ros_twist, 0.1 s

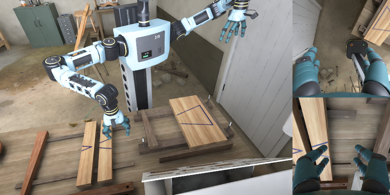R 385 -382 95, 1 3 -100, 38 92 3, 65, tips 19 -41 131, 19 40 131, -19 40 131, -19 -41 131. L 389 337 371, 0 0 -100, 0 -100 0, 112, tips 19 66 131, 19 -66 131, -19 -66 131, -19 66 131. Base. Camera 880 -508 676, -68 40 -62, 54 84 -6

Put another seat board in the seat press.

right_twist: {linear: {x: -0.029, y: -0.173, z: 0.002}, angular: {x: 0.00, y: 0.00, z: 0.00}}
right_gripper: {position: 0.065}
right_thumb: {thumb_x: 0.000, thumb_y: 0.000, thumb_z: 0.000}
right_index: {index_x: 0.000, index_y: 0.000, index_z: 0.000}
right_middle: {middle_x: 0.000, middle_y: 0.000, middle_z: 0.000}
right_ring: {ring_x: 0.000, ring_y: 0.000, ring_z: 0.000}
left_twist: {linear: {x: 0.000, y: 0.000, z: 0.000}, angular: {x: 0.00, y: 0.00, z: 0.00}}
left_gripper: {position: 0.112}
left_thumb: {thumb_x: 0.000, thumb_y: 0.000, thumb_z: 0.000}
left_index: {index_x: 0.000, index_y: 0.000, index_z: 0.000}
left_middle: {middle_x: 0.000, middle_y: 0.000, middle_z: 0.000}
left_ring: {ring_x: 0.000, ring_y: 0.000, ring_z: 0.000}
cmd_vel: {linear: {x: 0.000, y: 0.000}, angular: {z: 0.00}}
